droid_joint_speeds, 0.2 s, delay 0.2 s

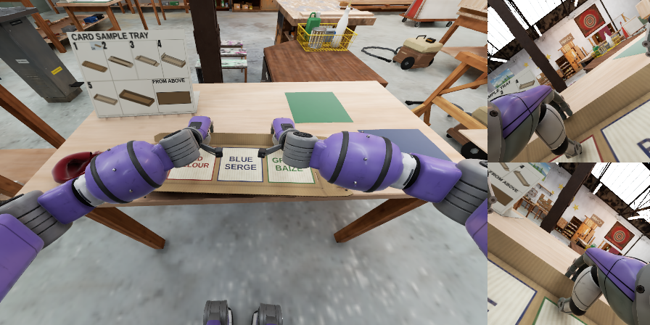R joints 91 40 -86 108 4 -67 85, 603 -91 868, 42 2 -91, 91 3 42, 38, tips 15 20 123, 22 73 127, 4 71 129, -15 73 125. L joints 70 43 -59 113 1 -66 68, 595 145 874, 43 1 -90, -90 -2 -43, 51, tips 14 -9 124, 22 -74 125, 4 -75 126, -20 -74 125. Torso joints 400. Base. Camera 170 3 1273, 62 3 -78, 4 -100 0

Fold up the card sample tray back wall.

[0.13, -0.03, 0.06, -0.03, 0.49, -0.06, -0.20, 0.52, 0.000, -0.023, 0.000, 0.000, 0.023, -0.005, 0.000, 0.021, -0.010, 0.005, 0.022, -0.005, 0.24, 0.02, -0.07, -0.04, 0.46, -0.11, -0.13, 0.41, -0.002, 0.012, -0.004, 0.000, -0.014, -0.001, 0.000, -0.018, 0.001, -0.001, -0.015, -0.005, 0.001, 0.000, 0.000, 0.00]
